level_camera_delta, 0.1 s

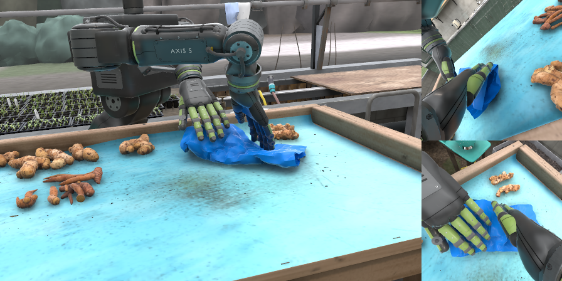R 19 243 737, -51 86 -1, 68 40 61, 29, tips 56 104 74, 27 141 99, 5 154 101, -16 143 99, -40 123 85. L -49 257 821, 3 100 -8, -31 9 95, 31, tips 54 -102 79, 26 -142 99, 4 -154 102, -17 -143 100, -39 -123 85. Camera 1181, -1 31 95, 100 5 0

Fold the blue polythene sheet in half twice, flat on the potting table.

R499502500499500502499t500500500i500500500m500500500r499499501 L501516505500500500499i501501501m500500500r500500500l500501501
